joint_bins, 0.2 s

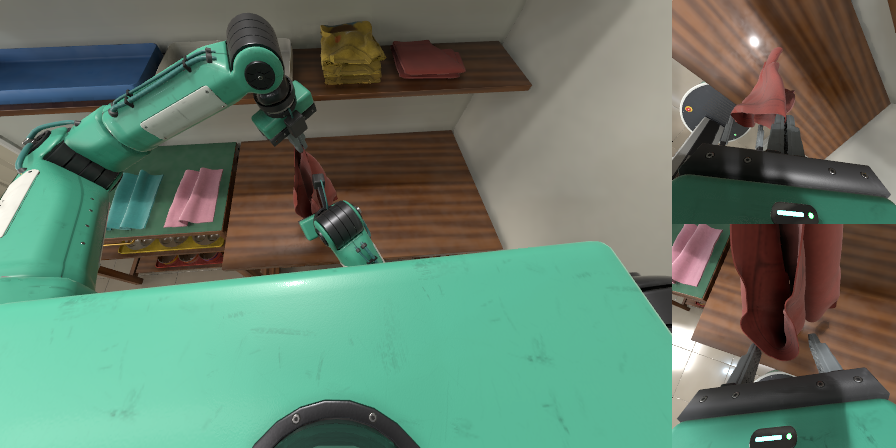R joints -2 -4 -41 131 -14 -97 9, 413 17 980, 53 23 -81, 41 -91 0, 67. L joints 74 27 -67 115 75 -99 117, 517 33 1147, 17 -17 -97, 55 -80 24, 2. Torso joints 757. Base. Camera 117 -6 1527, 44 -5 -89, -11 -99 0

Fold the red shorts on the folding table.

127 129 129 127 129 132 129 155 128 128 128 128 128 128 128 0 128 128 128 128
